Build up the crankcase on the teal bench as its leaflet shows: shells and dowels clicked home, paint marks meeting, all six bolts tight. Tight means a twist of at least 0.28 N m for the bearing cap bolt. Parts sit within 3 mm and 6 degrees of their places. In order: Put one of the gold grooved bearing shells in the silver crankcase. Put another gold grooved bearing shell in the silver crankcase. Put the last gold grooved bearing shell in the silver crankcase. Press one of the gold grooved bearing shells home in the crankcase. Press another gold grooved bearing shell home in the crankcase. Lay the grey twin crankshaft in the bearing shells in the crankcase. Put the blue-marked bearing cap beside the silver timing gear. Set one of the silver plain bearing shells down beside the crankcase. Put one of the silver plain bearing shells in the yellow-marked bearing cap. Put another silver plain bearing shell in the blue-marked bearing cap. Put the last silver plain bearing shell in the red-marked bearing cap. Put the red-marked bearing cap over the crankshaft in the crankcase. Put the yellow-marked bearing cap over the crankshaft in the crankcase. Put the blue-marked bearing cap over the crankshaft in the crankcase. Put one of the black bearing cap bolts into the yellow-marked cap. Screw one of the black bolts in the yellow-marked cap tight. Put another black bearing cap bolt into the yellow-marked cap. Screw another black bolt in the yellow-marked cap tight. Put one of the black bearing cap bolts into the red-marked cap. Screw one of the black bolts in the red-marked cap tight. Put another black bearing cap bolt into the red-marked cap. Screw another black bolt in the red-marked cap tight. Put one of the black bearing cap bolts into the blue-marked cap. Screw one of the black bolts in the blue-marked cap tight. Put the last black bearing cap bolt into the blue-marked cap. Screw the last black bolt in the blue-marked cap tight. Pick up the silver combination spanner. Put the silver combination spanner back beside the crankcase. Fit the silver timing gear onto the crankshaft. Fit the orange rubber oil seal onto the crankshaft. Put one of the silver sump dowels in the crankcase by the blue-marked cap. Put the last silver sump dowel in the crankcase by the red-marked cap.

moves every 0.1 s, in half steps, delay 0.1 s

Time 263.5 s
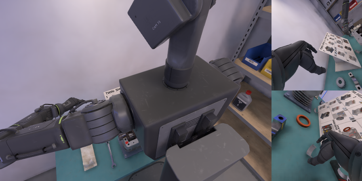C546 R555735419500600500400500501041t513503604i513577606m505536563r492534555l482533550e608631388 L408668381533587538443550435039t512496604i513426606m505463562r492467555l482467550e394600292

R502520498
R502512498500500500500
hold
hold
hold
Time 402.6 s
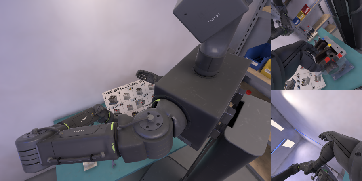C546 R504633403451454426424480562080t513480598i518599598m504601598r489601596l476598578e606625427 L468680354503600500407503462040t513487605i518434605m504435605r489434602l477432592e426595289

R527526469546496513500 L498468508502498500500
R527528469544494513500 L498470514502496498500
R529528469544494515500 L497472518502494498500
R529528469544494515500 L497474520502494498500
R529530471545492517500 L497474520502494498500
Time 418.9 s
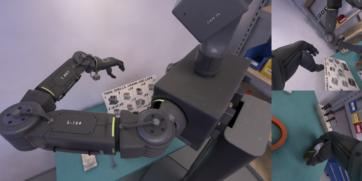C546 R557737382517596476572504569072t513498605i518567607m502598602r488596599l476584588e548639420 L468613390529593523428537442040t513487605i518435605m504434605r489434602l477432592e426576295

R504490500t497504501m502486503r502491503
R502488498t497512502i499499500m502484503r501490503
R502488498t498520502i499490500m501484502
R502490498t498522503i499489501m501486502
R500492500t498526503i499490499m501481503r501492502l500497502
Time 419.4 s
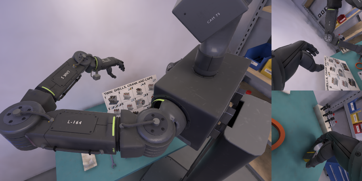C546 R557736382518596476572504569079t513493604i517573607m503595603r490593600l476584588e549638421 L469613390529593523428537442040t513487605i518435605m504434605r489434602l477432592e426576295

Rt497523503i500496499l501496502
R500494500t497522503i500499499r501491503
Rt496517503i500504500m502487503r501495502
Rt497511502i499507500m502488503
Rm502483503r501490503
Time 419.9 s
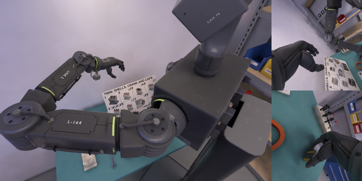C546 R557735382518596476572504569078t513492604i518570606m503597603r489595600l477580590e548638421 L468613390529593523428537442040t513487605i518435605m504434605r489434602l477432592e426576295

Rt497513503i499500500m502481503
Rt497523503i500492500m502481502r501489503
Rt498537502i500486499m501480502r501490503
Rt498537503i500490499
Rt497530502i499497500m502484502r501488503
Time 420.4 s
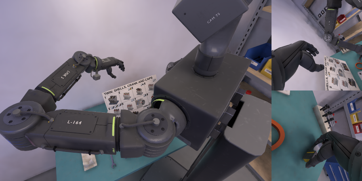C546 R557735382518596476572504569073t513494605i518565606m503596604r489594601l477580590e548638421 L468613390529593523428537442040t513487605i518435605m504434605r489434602l477432592e426576295

Rt496518502i499506500m503485502r502491503
Rt496511502i499511500m503488502r502492502
Rt497507501i499512499m503489502
Rt498505501m502490502r501494502
Rt498512502i500497500m501485502r501492502
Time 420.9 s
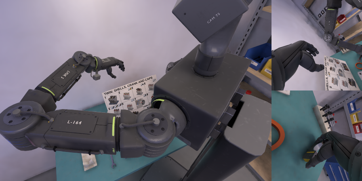C546 R557735382518596476572504569080t513492604i517575606m504596604r490594601l477580590e548638421 L468613390529593523428537442040t513487605i518435605m504434605r489434602l477432592e426576295

Rt499512501i500504501m499489502r499492502
Rt501521501i500503500m499489501r499492501
Rt501524501i500507499r500493501
Rt499522501i500503499
Rt496518501m501486502r502491502
